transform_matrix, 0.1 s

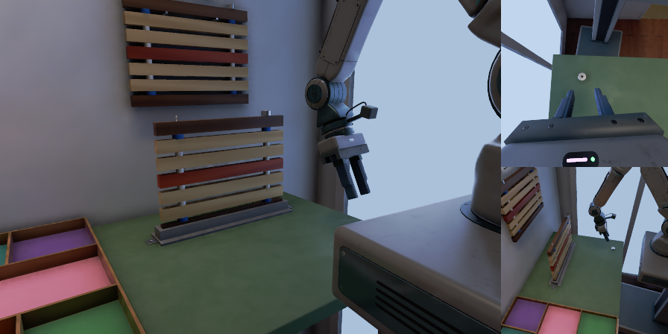R 394 -48 113, -40 -10 -91, -24 97 0, 38. Base. Camera -103 461 315, 87 -45 -21, -46 -89 -1
matrix: -0.883 -0.241 -0.402 0.394 -0.220 0.971 -0.098 -0.048 0.413 0.002 -0.911 0.113; gripper: 0.038
base: 0.000 0.000 0.000

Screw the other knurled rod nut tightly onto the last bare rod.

matrix: -0.823 -0.365 -0.435 0.363 -0.326 0.931 -0.166 -0.062 0.466 0.005 -0.885 0.082
